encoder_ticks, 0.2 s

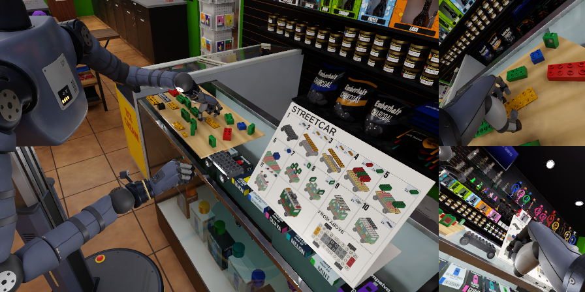R joints 1 37 -55 114 -91 -35 112, 450 -51 74, 78 37 -50, 45 21 87, 0, tips 21 44 80, 17 48 125, 6 43 74, -10 40 66, -22 39 60. L joints 10 50 -23 111 16 -79 65, 499 377 22, 1 1 -100, -84 -55 -2, 23, tips 16 -20 107, 16 -74 107, 6 -44 74, -10 -40 66, -21 -39 60. Torso joints 864. Base. Camera 511 -748 674, 2 82 -58, 100 -3 0
2060,2474,1428,3348,1017,1648,3327,0,21,44,80,17,48,125,6,43,74,-10,40,66,-22,39,60,2164,2620,1788,3309,2231,1148,2792,23,16,-20,107,16,-74,107,6,-44,74,-10,-40,66,-21,-39,60,864,0,0,2048

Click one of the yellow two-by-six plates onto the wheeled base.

2060,2474,1428,3348,1016,1648,3327,0,21,45,80,17,47,124,6,43,74,-10,40,66,-22,39,60,2152,2609,1781,3287,2211,1175,2797,24,16,-20,107,16,-74,108,6,-44,75,-10,-40,66,-21,-39,60,864,0,0,2048
